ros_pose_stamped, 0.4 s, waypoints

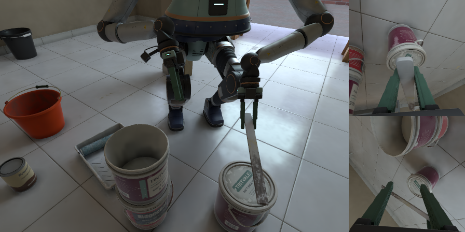R 402 -183 482, 65 13 -75, -75 29 -59, 60. L 431 69 353, 56 -8 -82, 34 93 14, 27. Camera 916 -275 819, -77 11 -62, 14 99 0
right_pose: {position: {x: 0.4016, y: -0.1834, z: 0.4818}, orientation: {x: -0.575, y: 0.739, z: -0.158, w: 0.314}}
right_gripper: {position: 0.0600}
left_pose: {position: {x: 0.4307, y: 0.0688, z: 0.3529}, orientation: {x: 0.184, y: 0.937, z: 0.014, w: 0.297}}
left_gripper: {position: 0.0274}

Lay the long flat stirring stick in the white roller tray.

right_pose: {position: {x: 0.3987, y: -0.1456, z: 0.4879}, orientation: {x: -0.631, y: 0.693, z: -0.172, w: 0.302}}
left_pose: {position: {x: 0.4218, y: 0.0804, z: 0.4139}, orientation: {x: 0.301, y: 0.894, z: 0.042, w: 0.329}}
left_gripper: {position: 0.0013}
